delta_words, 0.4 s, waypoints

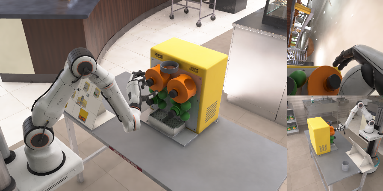R 17 839 1362, 69 1 73, -60 -56 58, 102, tips 21 5 176, 34 128 178, 9 128 178, -14 57 94, -30 56 83. Base. Camera 1135, -1 56 83, 100 1 0

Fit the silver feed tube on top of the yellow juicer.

R left 83 up 59 near 40 tipnear 4 ccw 6 tipright 22 open 1t500499500i500500500m500501500r500500500l500500501 B500500500
